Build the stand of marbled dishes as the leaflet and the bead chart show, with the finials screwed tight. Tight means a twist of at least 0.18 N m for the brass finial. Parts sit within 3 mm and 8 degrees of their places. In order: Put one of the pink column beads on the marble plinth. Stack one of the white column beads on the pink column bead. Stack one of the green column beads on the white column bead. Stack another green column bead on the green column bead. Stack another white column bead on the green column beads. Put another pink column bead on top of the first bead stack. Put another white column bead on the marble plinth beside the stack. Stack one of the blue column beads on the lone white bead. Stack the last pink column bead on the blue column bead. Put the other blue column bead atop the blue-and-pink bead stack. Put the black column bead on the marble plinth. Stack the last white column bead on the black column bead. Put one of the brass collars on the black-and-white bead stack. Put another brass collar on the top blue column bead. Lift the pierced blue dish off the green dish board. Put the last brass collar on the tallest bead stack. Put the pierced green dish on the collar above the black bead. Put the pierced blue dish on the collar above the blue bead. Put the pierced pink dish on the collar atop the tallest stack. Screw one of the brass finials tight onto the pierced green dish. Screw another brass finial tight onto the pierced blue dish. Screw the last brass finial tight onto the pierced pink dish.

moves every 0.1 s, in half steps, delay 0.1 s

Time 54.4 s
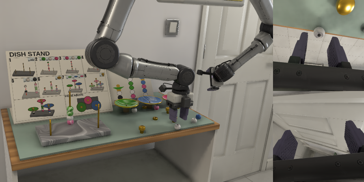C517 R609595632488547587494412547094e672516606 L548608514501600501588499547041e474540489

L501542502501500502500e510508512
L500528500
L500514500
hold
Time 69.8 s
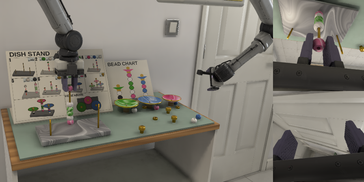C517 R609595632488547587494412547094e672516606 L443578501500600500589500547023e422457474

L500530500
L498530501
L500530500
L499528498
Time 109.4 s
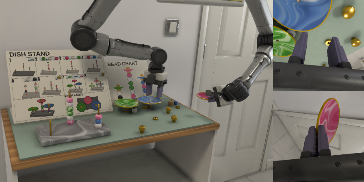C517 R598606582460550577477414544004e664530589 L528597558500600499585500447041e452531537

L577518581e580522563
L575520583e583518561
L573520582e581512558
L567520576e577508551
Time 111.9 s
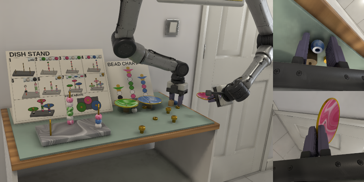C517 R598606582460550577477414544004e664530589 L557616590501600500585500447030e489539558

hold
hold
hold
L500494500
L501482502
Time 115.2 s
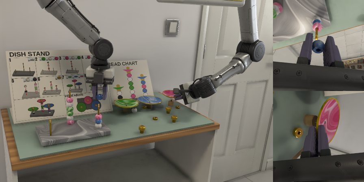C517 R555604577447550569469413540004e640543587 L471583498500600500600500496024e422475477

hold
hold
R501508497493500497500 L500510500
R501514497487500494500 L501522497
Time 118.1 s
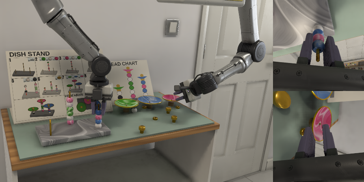C517 R551600568445554563466416542023e640544585 L471597497500600501600500496024e424486481

R396498447505480504500e418522471
R398500446505480504500e416518472
R399502448505480504500e416516472
R399504448502480503500e415510470
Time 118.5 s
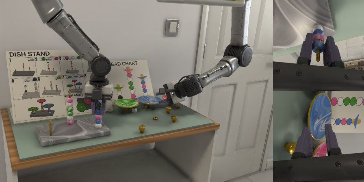C517 R530599557435550557463414534026e623548579 L470597497500600501600500496024e424486481

R408506451502482503500e422506473
R425512460504484502500e431502477
R450518473504486502500
R474524485501490502500
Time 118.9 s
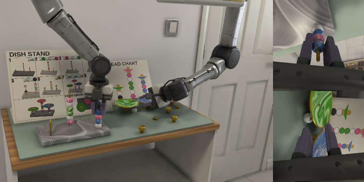C517 R512601548428547550461412527026e607550573 L470597497501600501600500496024e424486481

R493522493500494500500
R501512497
hold
hold
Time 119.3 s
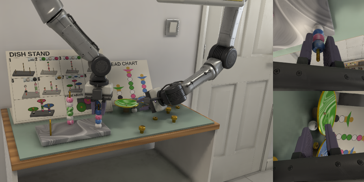C517 R510605546426547548461412525026e603550572 L470597497501600501600500496024e424486481

R493502504
R485506507
R475510513
R473514517
R475514516
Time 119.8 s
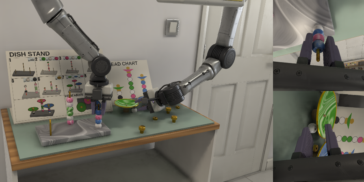C517 R507606548426547548461412525026e601550572 L470597497500600501600500496024e424486481

R482510509
R490506504
hold
hold
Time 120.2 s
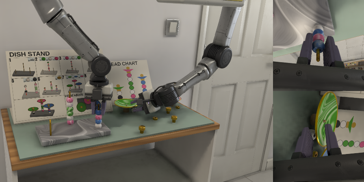C517 R503608550426547548461412525026e597549572 L470597497501600501600500496024e424486481

R502500499498500501474 L502500499500500500516
hold
hold
hold
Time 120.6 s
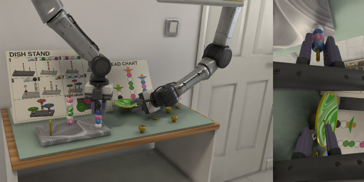C517 R503608550425547547461412526026e597549572 L471597497500600501600500496030e424486481

hold
hold
hold
hold
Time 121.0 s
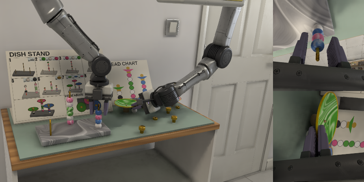C517 R503608550425547547461412526004e597549572 L471597497501600501600499496040e424486481

R500498500 L498498501
R500486500 L498488501
R502470503 L500472500
R514448515 L501448502
R530432529503502501500e548502543 L502430503500498500504
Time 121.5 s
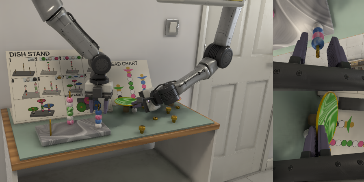C517 R503605550425547547461412526004e598549573 L471594497501600501600499496040e423484480

R553440547503504501500e563498555 L504436510500496500500
R572462561501506502500e575494559 L505458516500492500500
R587486575501506502500e585488560 L512488535500484500500
R591502577501506502500e584482558 L520510554500474500497
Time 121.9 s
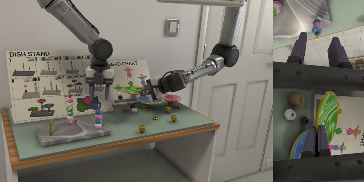C517 R513594559427547549461412526004e611549584 L471582498500600501600500499044e422474477

R592510579500506500500e583478557 L525524567500466500500
R590512580500506500500e579472554 L529528569500464500500e502566544
R587512578500506500500e576470549 L530530571500462500500
R584510574500506500500e571466545 L530528574500462500500
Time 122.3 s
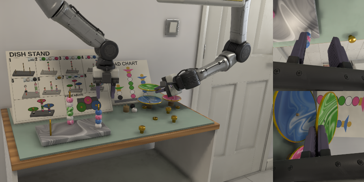C517 R532595575429547552463412528004e629545596 L476586511500600501598499521041e422485483

R584510577500506500500e568462545 L530526574500462500500
R585508579503506501500e567456543 L529522576500462500500
R587508578503506501500e565454540 L532522577500460500500
R586510573500506500500e562454534 L531524575500460500500
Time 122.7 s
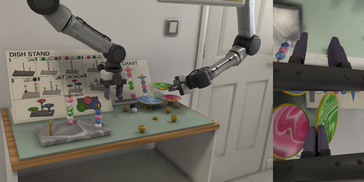C517 R550597592431546555464411529004e643537605 L482591526500600501588499547041e425498493

R586512573e558454532 L532524574500462500500
R584514574500506500500e553454528 L532524577500462500500
R579518569e542460521 L533524579500462500500
R568524559500506500500e528470515 L532524577500462500500
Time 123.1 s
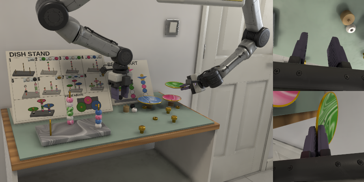C517 R568599607433546558465411531004e655527612 L489596542500600500571500570041e430510503

R546526540 L531526575500462500500
R526524519 L529528576500462500500
R511516507 L528528575500462500500
L526524571500464500500
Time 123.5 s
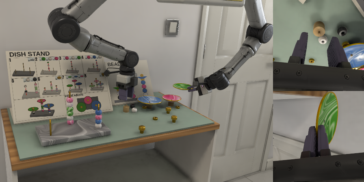C517 R578604616434546559466411531004e659523614 L495602558500600500549500587041e437521512

L521518553500474500500
L512510535501484502500
L505506516503492501500
L501502506502496499500
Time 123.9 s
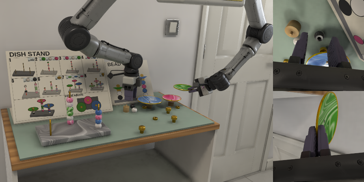C517 R579605617434546559466411531004e659523614 L500606570500600500531500595041e445528519

hold
hold
L501508497
L501520497
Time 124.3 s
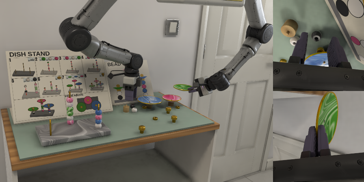C517 R579605616434546559466411531004e659523614 L500606570500600500529499596041e445528519

L501536497
L500546500e515510509
L500540500
L498526501
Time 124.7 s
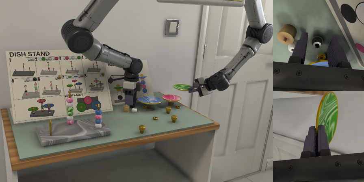C517 R579605616434546559466411531004e659523614 L500613570500600500529500596041e447530519

L499514498
hold
hold
L500498500500500500460
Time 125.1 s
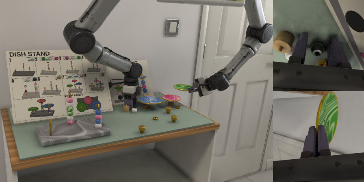C517 R579605616434546559466411531004e659523614 L500617570500600501529499596041e449531520

hold
L500500500
hold
hold
hold
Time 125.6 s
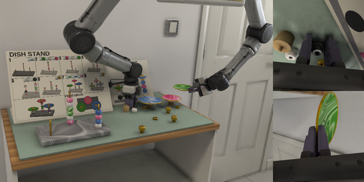C517 R579605616434546559466411531004e659523614 L500616570500600501529499596024e449531520

L500498500
L500486500
L500470500
L500444500
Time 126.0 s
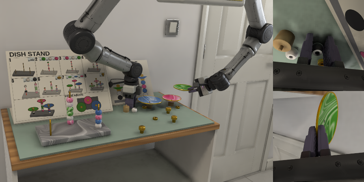C517 R579605616434546559466411531004e659523614 L500615570500600500529499596023e448530520

L499424498500502500500
L496422493500508500500e466472498
L490430485498514501500
L480428472498524501500
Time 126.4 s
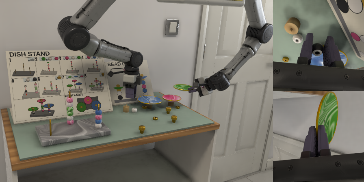C517 R579605616434546559466411531004e659523614 L500602569500600501531499595023e443526518

L470424460500534500500
L462432451500534500500
L460444447500530500500
L464462450500530500500
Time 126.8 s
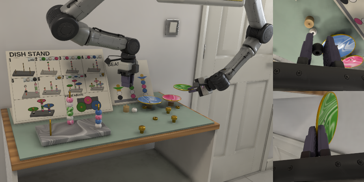C517 R579605616434546559466411531004e659523614 L494587562500600501550499587023e433516513

L464478450500534500500
L455488439498536501500e466438457
L447490427498538501500
L441488421500540500500
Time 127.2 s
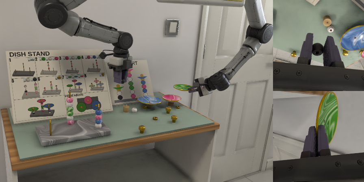C517 R579605617434546559466411531004e659523614 L486581550500600501569500572023e426505504

L440488420500540500500
L440488420500538500500
L441490417500538500500
L441490414500540500500
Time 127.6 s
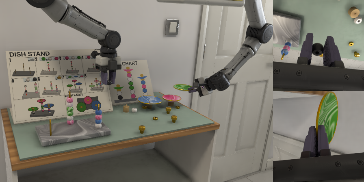C517 R579605616434546559466411531004e659523614 L474578534500600501587500550023e421488490

L441490414500540500500
L443492417500540500500
L443492417498540501500
L441490417498540501500
